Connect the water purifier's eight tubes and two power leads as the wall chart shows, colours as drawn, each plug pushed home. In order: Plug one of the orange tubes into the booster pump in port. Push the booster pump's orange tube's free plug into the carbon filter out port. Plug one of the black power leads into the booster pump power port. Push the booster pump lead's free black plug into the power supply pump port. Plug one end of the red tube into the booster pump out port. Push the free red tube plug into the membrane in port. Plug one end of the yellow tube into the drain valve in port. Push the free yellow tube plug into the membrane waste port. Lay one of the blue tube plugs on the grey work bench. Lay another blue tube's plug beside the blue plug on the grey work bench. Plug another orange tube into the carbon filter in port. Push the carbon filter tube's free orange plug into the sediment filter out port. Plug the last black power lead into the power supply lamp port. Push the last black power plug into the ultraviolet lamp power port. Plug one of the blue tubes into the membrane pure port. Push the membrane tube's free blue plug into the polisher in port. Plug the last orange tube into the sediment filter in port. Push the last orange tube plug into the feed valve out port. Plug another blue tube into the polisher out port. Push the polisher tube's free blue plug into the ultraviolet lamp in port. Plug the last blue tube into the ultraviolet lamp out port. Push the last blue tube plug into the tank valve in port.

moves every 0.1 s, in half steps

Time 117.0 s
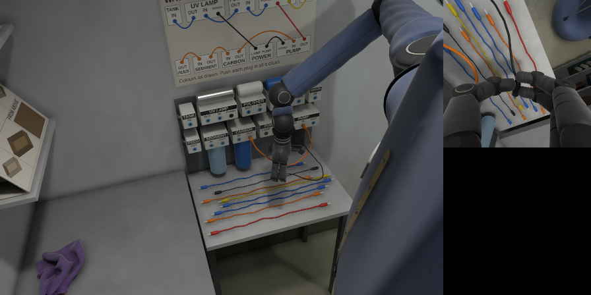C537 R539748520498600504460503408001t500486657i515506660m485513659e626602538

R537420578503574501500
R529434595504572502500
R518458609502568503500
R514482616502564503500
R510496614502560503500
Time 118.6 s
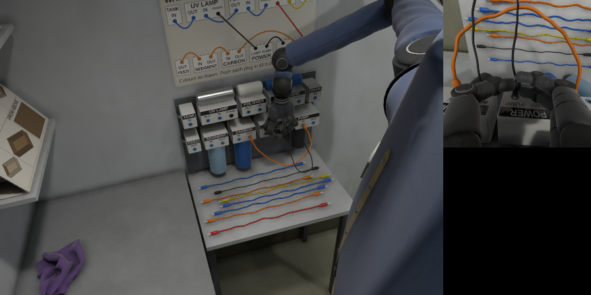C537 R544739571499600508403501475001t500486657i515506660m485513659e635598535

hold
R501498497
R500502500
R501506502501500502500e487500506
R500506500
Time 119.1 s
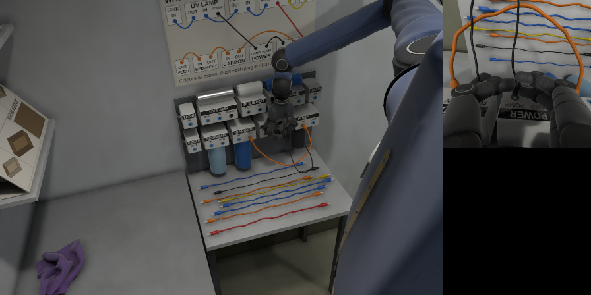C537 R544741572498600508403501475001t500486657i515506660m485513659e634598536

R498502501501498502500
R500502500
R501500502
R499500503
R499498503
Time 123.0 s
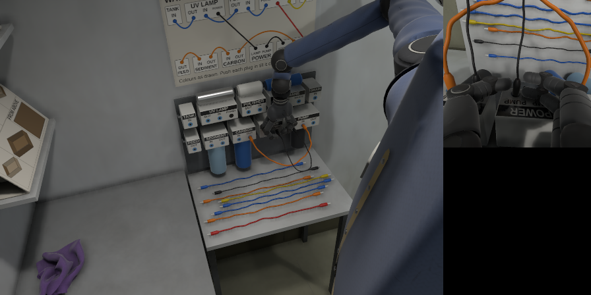C537 R543742575498600509403500474018t500479659i515520660m485519660e632598536

R503462479t500501500
R502464450500494500500
R504478415499484498500
R489492391498474497500
R469496385498466497500
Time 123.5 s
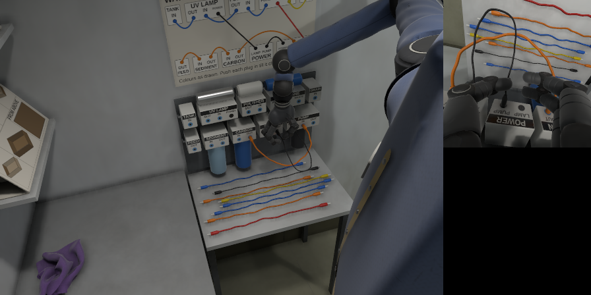C537 R541736556498600508408501460017t500480659i515519660m485519660e637596535

R438498400497460495500
R407498419497454495500
R388504433495450496500e387516526
R383514436495446496500e377520522
R392524436495446496500e380526516
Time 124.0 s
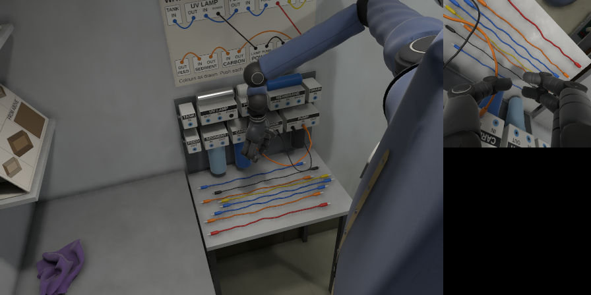C537 R514739535499600504436502423017t500480659i515519660m485519660e614601540

R408536428495444496500e385532508
R413544425496444498500e391534502
R414554419494446499500e385536496
R413558413496446500500e383538490
R415556412496448500500e389540484
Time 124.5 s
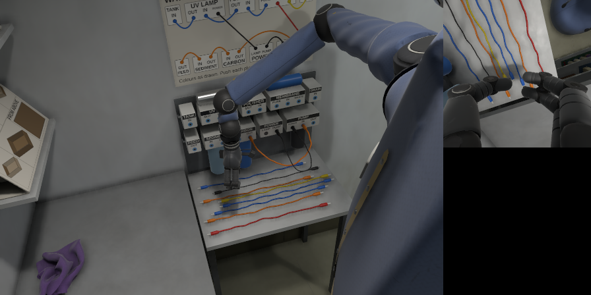C537 R490754514501600499484499401017t500480659i515519660m485519660e581610540

R420556413496452500500e393540479
R425556417497456502500
R426552423497460502500
R430548428497468502500
R443546439497478502500
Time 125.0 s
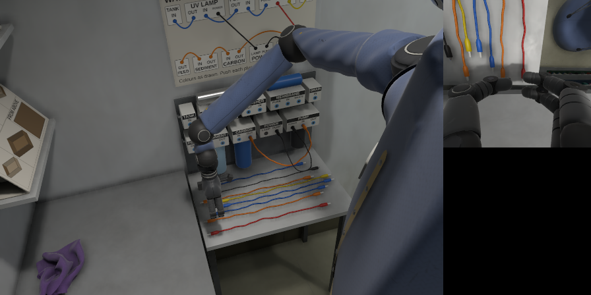C537 R469769493502600495521495402017t500480659i515519660m485519660e552621532

R458544451499486503500e440532471
R475540468499492503500
R489536483
R497522492
hold
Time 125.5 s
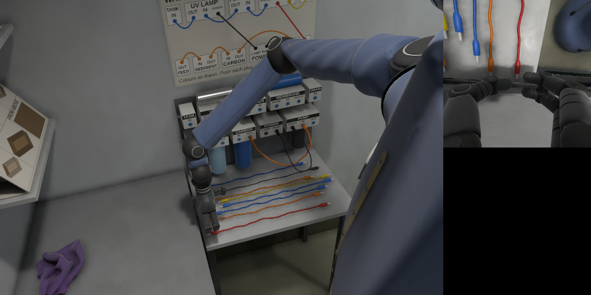C537 R464779487501600495526495404017t500480659i515519660m485519660e543628527

hold
hold
hold
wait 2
R503504498
R513522499
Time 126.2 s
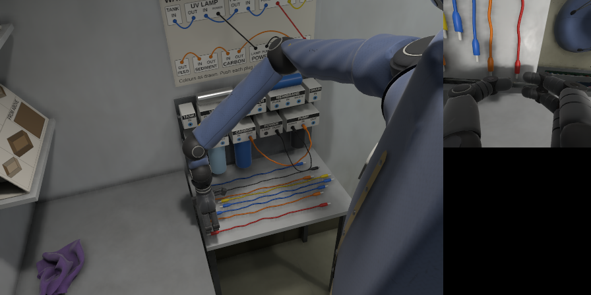C537 R464779487501600495526495404017t500480659i515519660m485519660e543628527

R523540500502500499500
R526552500
R522550501500498500500
R515540498
R505524497501500502500
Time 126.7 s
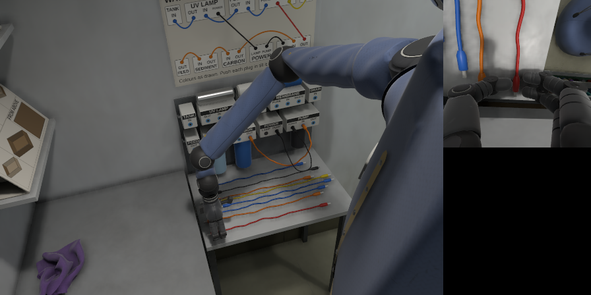C537 R469792487502600495527495404017t500480659i515519660m485519660e544635525

R503512498
R503504498
R502502499
R502502499t500505500i500496500m500496500
R501502497
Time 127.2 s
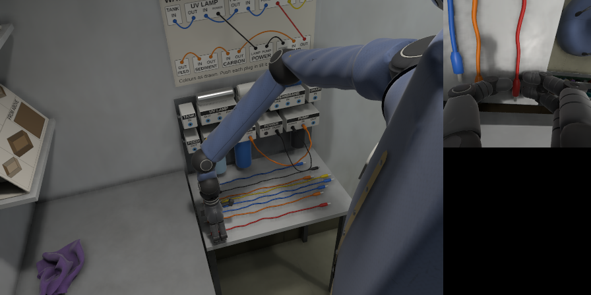C537 R470795488501600495527495404015t500481658i515518660m485519660e544637525

Ri500496501m500496501
Rt500497501i500495500m500500501
Ri500495500m500501500
Ri500495500
R502502499i500495500
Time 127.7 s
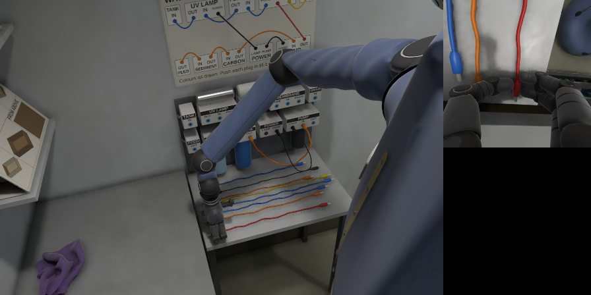C537 R470795487501600495527495404009t500482657i515512660m485517660e544637524

Ri500495500
Ri500495500
Ri500495500
Rt500503500i500498499m500497499
hold
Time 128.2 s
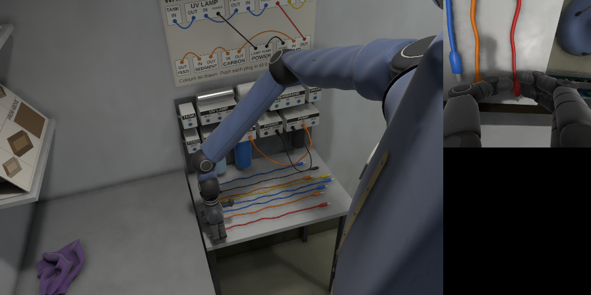C537 R470795487502600495527495404008t500482657i515508660m485517660e544637524

Rt500504499i500498498m500496498
Rt500504499i500497498
hold
hold
Rt500505498i500495498m500495498
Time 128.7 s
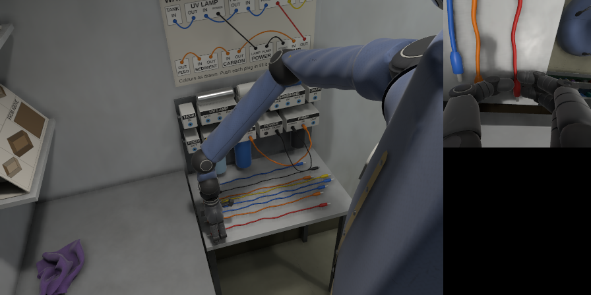C537 R469795487501600496527495404007t500483657i515509660m485516659e544637524

hold
hold
R502478499
R502452499500502500500t500502500i500497499m500497499
R504422495
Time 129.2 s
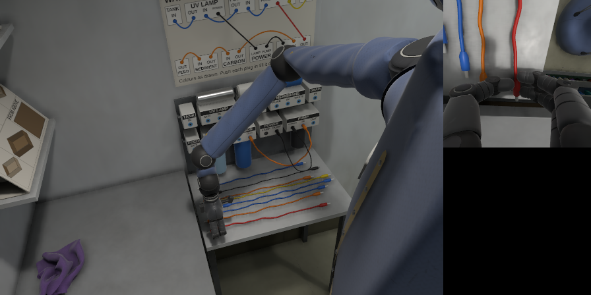C537 R470788488501600496526495404006t500483657i515509660m485515659e545635526

R506402487500504500500m500498500
R508384486502506499500e520440525
R510378486502506499500e519436523
R508376486502506499500e523442521
R508376486499508498500t500503499e523446518
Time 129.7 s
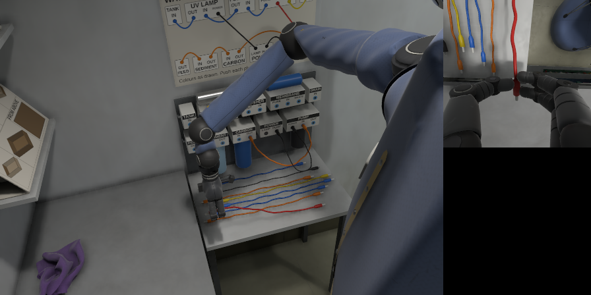C537 R472760485500600497522497402006t500483658i515509660m485515660e553619533

R505376485499508498500e519444516
R507376489502508499500e518442514
R512378493502508499500e523442514
R519376500501508497500
R527380514501512497500
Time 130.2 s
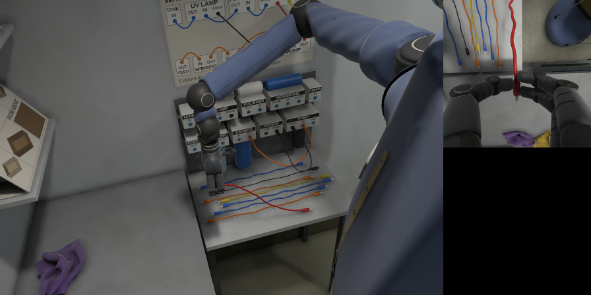C537 R475727483499600498514498401006t500483658i515509660m485515660e561603538

R533382527502518499500
R541390536502522499500e565450514
R546392544502524499500e574452513
R551402551502528499500e583462512
R555416555501528497500
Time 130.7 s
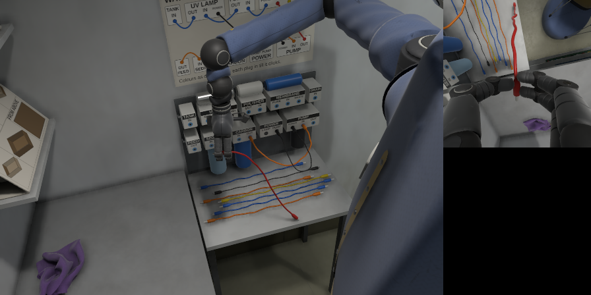C537 R487696496497600500491500400006t500483658i515509660m485515660e582590541

R561434561501528497500
R567460562502528499500e597488501
R571494562502528499500e598494498
R577526560500530500500e596508492
R583546561501532502500
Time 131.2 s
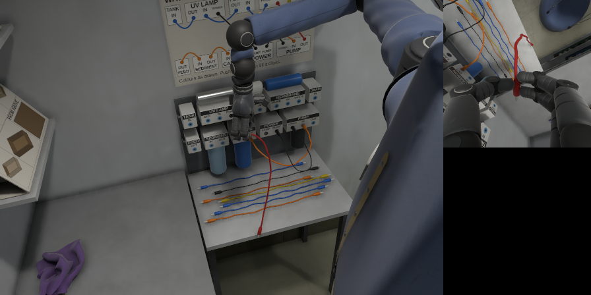C537 R507694514497600501464499407006t500483658i515509661m485515660e608588541

R586554562501534502500
R587556561503536501500
R585552560503536501500
R586552559501536502500
R587552561502536503500
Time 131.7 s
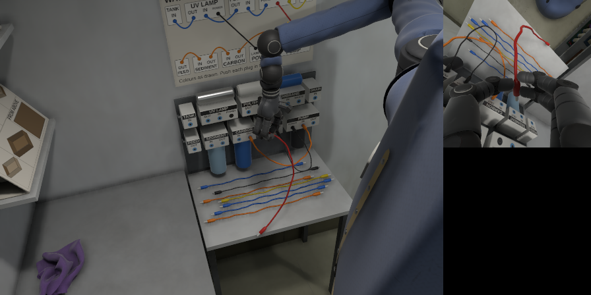C537 R530710531496600502435499424006t500483658i515509660m485515660e634593536

R591552559502534503500
R595550561502534503500
R593544562502530503500
R594540564500530504500e572502465
R592536561500528504500e566502466
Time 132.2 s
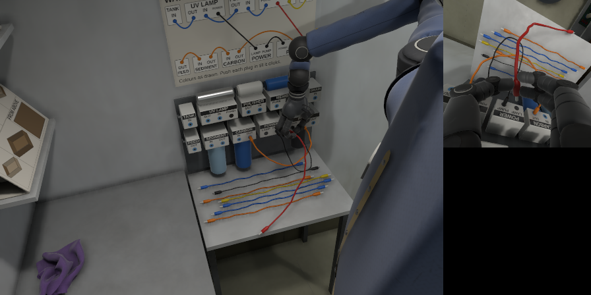C537 R556724549494600504415497447006t500483658i515509660m485515660e655593527

R594536560501526502500e558500469
R595538561501526502500e548500470
R595538561501526502500
R591536559502524503500
R585532553501520502500
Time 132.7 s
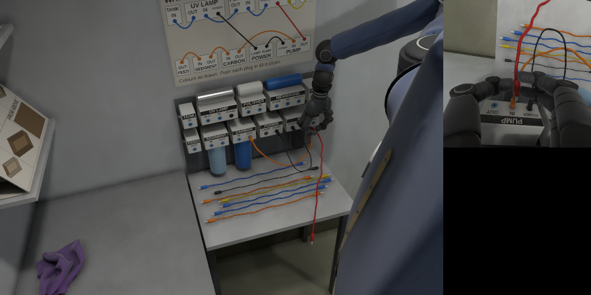C537 R581735567494600505405495469006t500483658i515509660m485515660e669592520

R560524555501514502500
R536520553503508501500
R512514546503504501500
R499506536
R496500517500502500500
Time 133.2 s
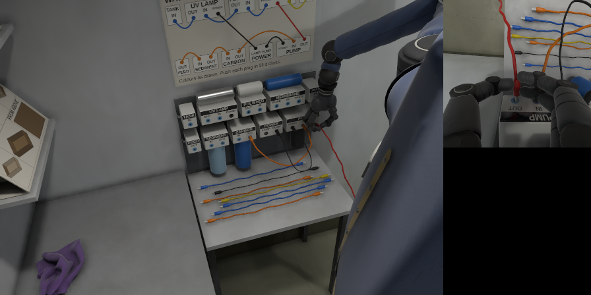C537 R587740580493600506403495475006t500483658i515509660m485515660e667592521

hold
R502496496502500499500e493508504
hold
Ri500497499
Rt500502500i500498500m500498499
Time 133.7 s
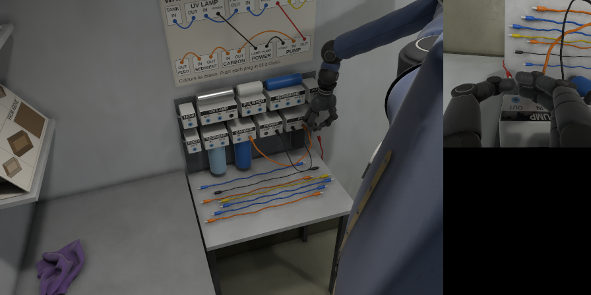C537 R587740580494600506403495475001t500486657i515506659m485514659e667593521

Rt500502500i500498500m500498499
R501496497t500502502i500501501m500498501
Rt500504502m500496501
hold
Rt500504500m500495500
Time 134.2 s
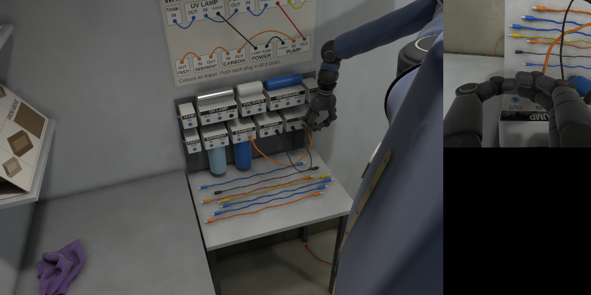C537 R587740580494600506403495475000t500490659i515506660m485510660e667593521

Rt500503498i500498499m500498499
Rt500506496i500495497m500495497
Rt500509493i500492495m500493495
Rt500511493i500490495m500491495
Rt500510493i500491495
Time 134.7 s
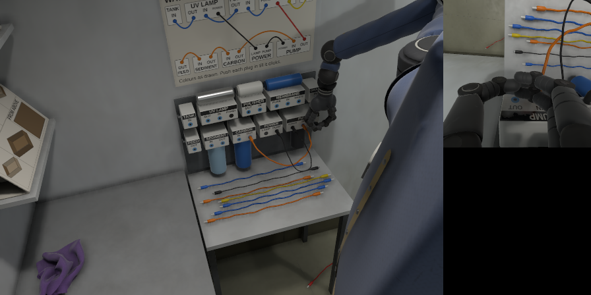C537 R587740580494600506403495475000t500494656i515504658m485505657e667593521

Ri500491495m500493496
Rt500508495i500493496m500495497
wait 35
R501496494
R505492478t500505496i500496497m500497498
R513490461500502500500t500497500i500504500m500505501
R533490458498512501500t500488503i500512501m500512502
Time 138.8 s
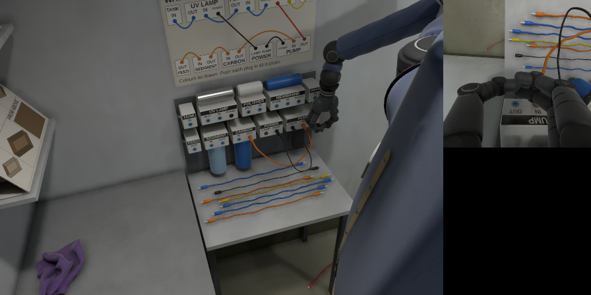C537 R588739576494600506403495476000t500494656i515505658m485506658e670592519

R552490466498528501500t500485504i500512502m500513503
R557494486497546502500t500488502i500512502m500510502e535502473
R553498502495560503500e524508482
R547500508495566503500e518510487
R543500509495566503500m500501500e514508489
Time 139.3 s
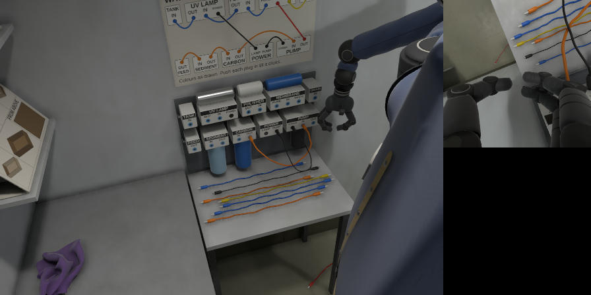C537 R603738573494600506404493527017t500479658i515519660m485518660e680592512

R541498505497562502500e514506489
R540498503497554502500e513506490
R537500503497546502500e509506492
R534500505498540501500e507506493
R529498505498530501500e507510493
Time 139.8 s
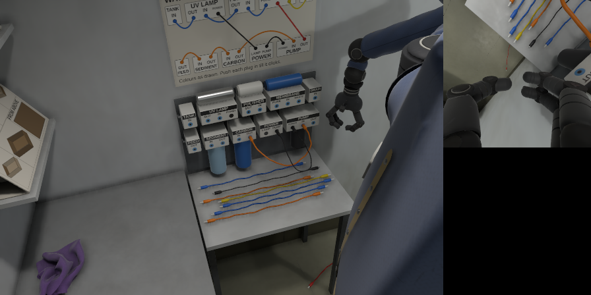C537 R613739575495600505424493565017t500479658i515519660m485519660e685594508

R527500502498522501500e503508498
R514498500
hold
hold
hold
B498499500
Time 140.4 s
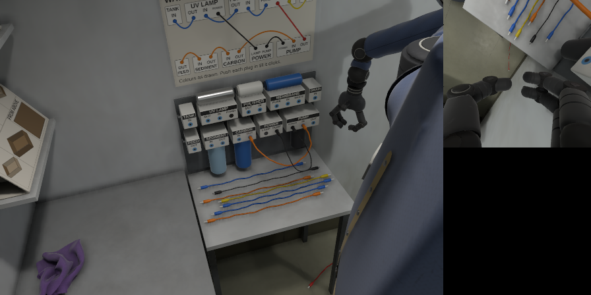C537 R616739576495600505431493572017t500479658i515519660m485519660e687594506

B494494500
B488488500
R504498500500502500500 B482483500
B476477500
R503498498 B471472500
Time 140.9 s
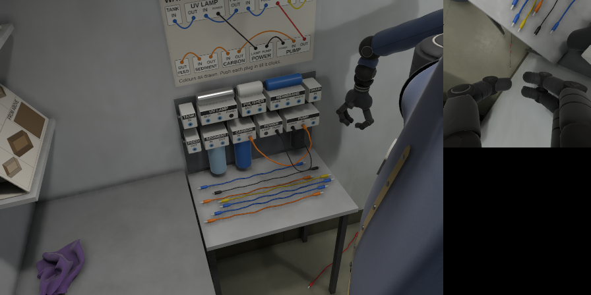C537 R626739579495600505432493573017t500479658i515519660m485519660e697594510

B468469500
B465467500
B464466500
B464466500
B465467500
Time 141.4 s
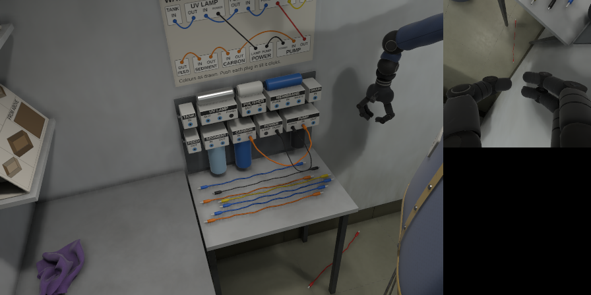C537 R651739588495600505432493573017t500479658i515519660m485519660e721594518

B467468500
B471472500
B475476500
B481482500
B487488500
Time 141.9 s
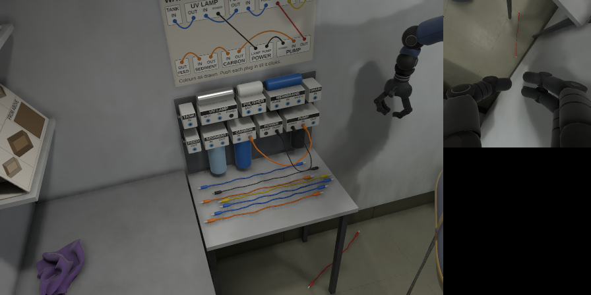C537 R671739594495600505431493572017t500479658i515519660m485519660e741594525

B494494500
hold
hold
hold
hold
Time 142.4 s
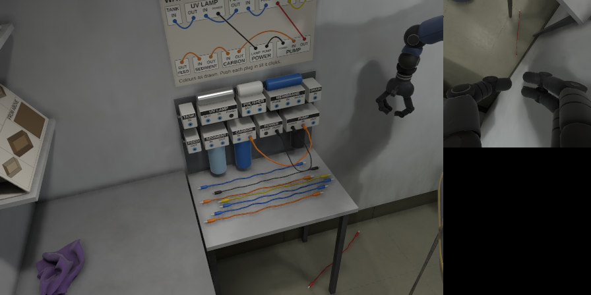C537 R672739595495600505431493572017t500479658i515519660m485519660e743594526

hold
hold
hold
hold
hold
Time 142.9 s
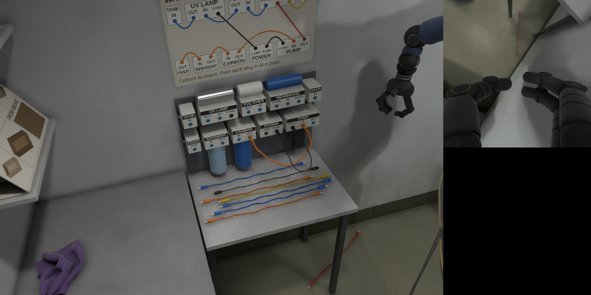C537 R672739595495600505431493572017t500479658i515519660m485519660e743594526

R501502497
R501508497e493514507
R501514497e493522507
R501520497e493528507
R499526498e493532507
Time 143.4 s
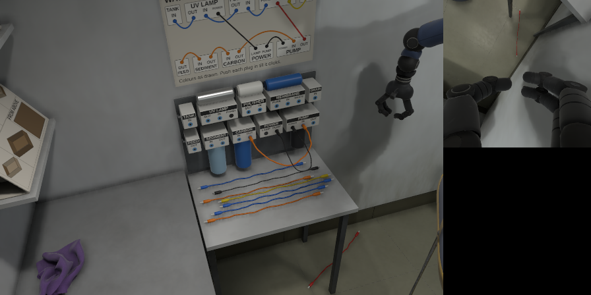C537 R672743595495600505431493573017t500479658i515519660m485519660e742598526

R499534498e493540507
R499536498e494544506
R501542497e494548506
R501548497e491550508
R499554498e487548510
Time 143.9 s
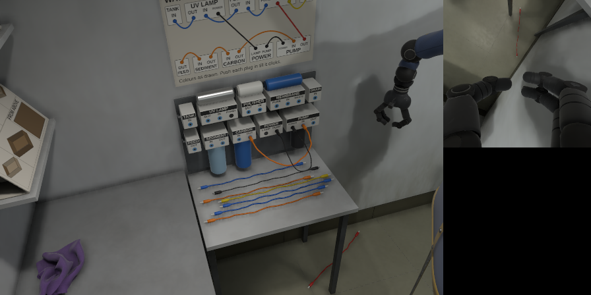C537 R673754595495600505431493573017t500479658i515519660m485519660e742610526

R499546498e489544509
R499538498e493542507
R501538497e493544507
R501540497e494546506
R501544497e493546507
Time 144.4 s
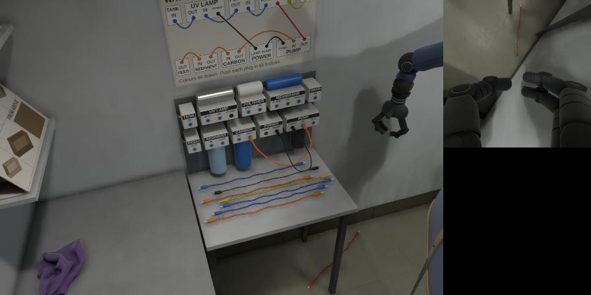C537 R672768595495600505431493572017t500479658i515519660m485519660e742622526

R499544498e493546507
R499542498e493548507
R499540498e494548506
R501540497e494546506
R501540497e494546506
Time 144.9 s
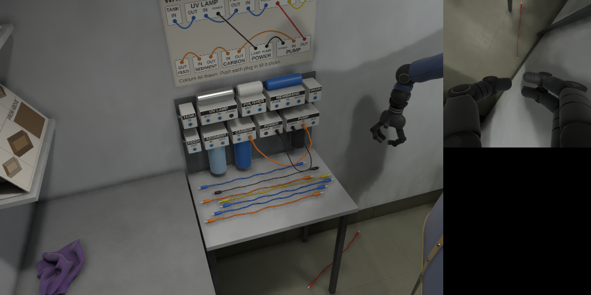C537 R672781595495600505431493572017t500479658i515519660m485519660e742634526

R501540497e494548506
R499542498e493548507
R499544498e493546507
R501544497e493546507
R501540497e494546506
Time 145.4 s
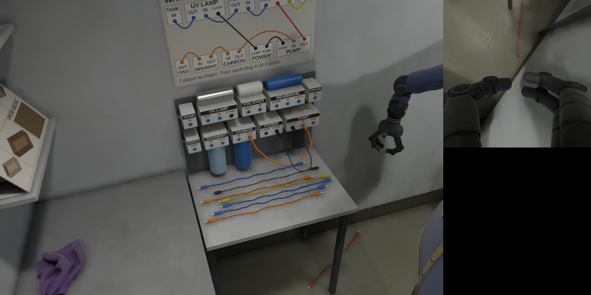C537 R672794595495600505431493572017t500479658i515519660m485519660e742647526

R499538498e494546506
R499540498e494548506
R501542497e493548507
R501542497e494546506
R499544498e493546507
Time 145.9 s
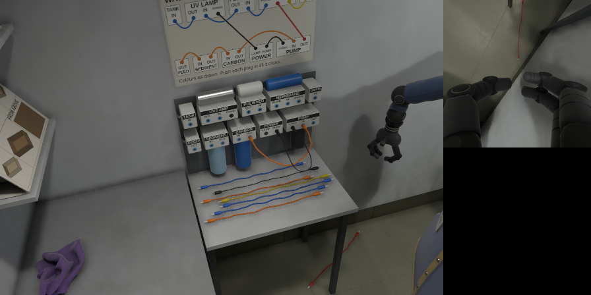C537 R672806595495600505431493572017t500479658i515519660m485519660e742659526

R499544498e493548507
R499542498e494546506
R501542497e494546506
R501540497e494546506
R500540500e494548506
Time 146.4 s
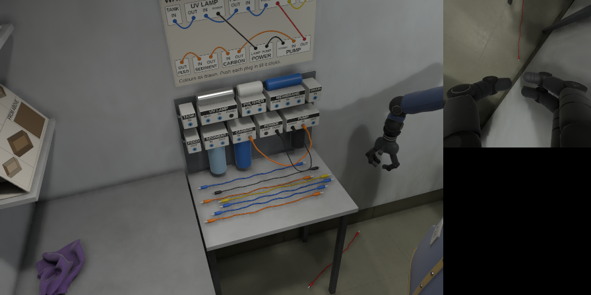C537 R672818595495600505431493572017t500479658i515519660m485519660e742672526

R500540500e494546506
R501542497e493546507
R501542497e494546506
R499540498e494548506
R499536498e496546505
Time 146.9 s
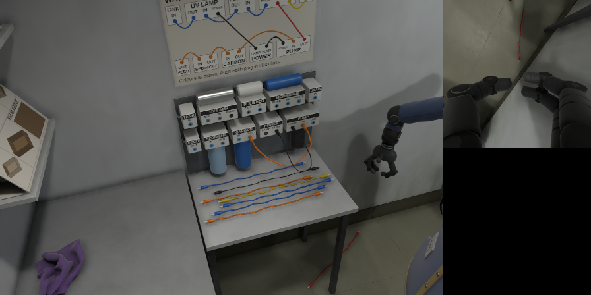C537 R672831595495600505431493572017t500479658i515519660m485519660e742684526

R501532497e498546501
R501526497e498538501
R499518498e494526506
R501512497e493518507
R500506500e495512503
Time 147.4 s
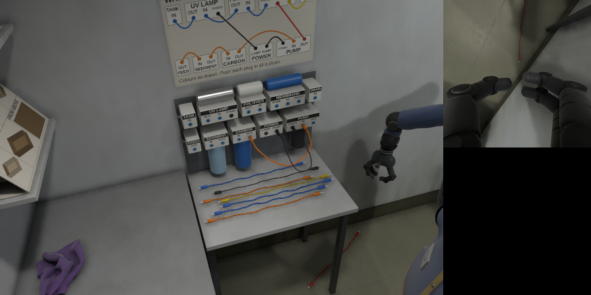C537 R672837595495600505431493572017t500479658i515519660m485519660e743693526

R500500500e491504508
hold
hold
hold
hold
R501500497
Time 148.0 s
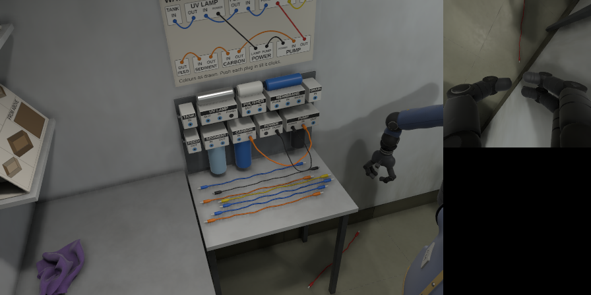C537 R672838595495600505431493572017t500479658i515519660m485519660e742693526

R501504497
R499510498e493514507
R499516498e493524507
R501522497e497528502
R500526500e494530506
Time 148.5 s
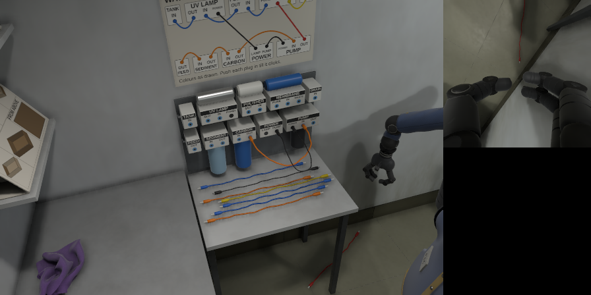C537 R673843595495600505432493573017t500479658i515519660m485519660e742697526

R500534500e494540506
R499540498e494546506
R501544497e493546507
R501550497e491548508
R499552498e489548509
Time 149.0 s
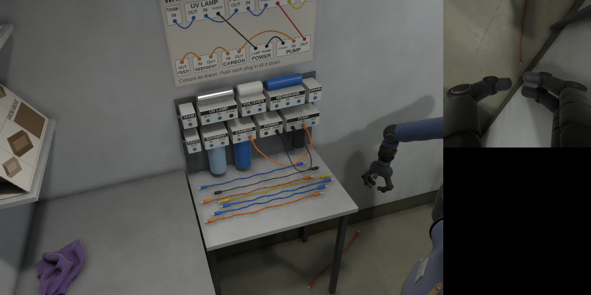C537 R672856595495600505431493572017t500479658i515519660m485519660e742709526

R500544500e493548507
R500540500e494546506
R499542498e494546506
R499542498e494546506
R500540500e494546506
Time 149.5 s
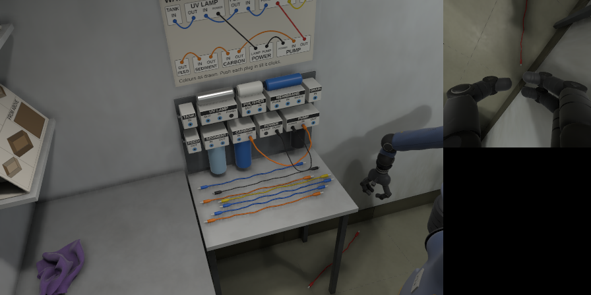C537 R672868595495600505431493572017t500479658i515519660m485519660e742721527

R502540499e494546506
R501542497e494546506
R499542498e494548506
R499542498e494550506
R500542500e494548506
